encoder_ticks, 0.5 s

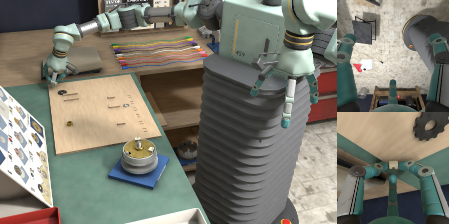R joints 48 74 -55 57 -136 78 155, 423 -765 808, 12 -35 -93, 97 -15 19, 25, tips 0 -20 146, 18 11 147, -18 10 147. L joints 128 53 -99 111 -106 127 -76, 401 271 1133, 0 0 -100, 0 -100 0, 142, tips 0 82 147, 71 -41 147, -71 -41 147. Torso joints 331. Base. Camera 1159 589 1601, -62 -57 -54, -68 73 2
2593,2889,1422,2697,496,2933,3810,25,0,-20,146,18,11,147,-18,10,147,3500,2649,922,3309,837,3494,1184,142,0,82,147,71,-41,147,-71,-41,147,331,0,0,2048

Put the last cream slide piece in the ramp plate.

2592,2888,1423,2695,496,2931,3810,0,0,-14,144,9,5,144,-9,5,144,3500,2649,922,3309,837,3494,1184,142,0,82,147,71,-41,147,-71,-41,147,331,0,0,2048
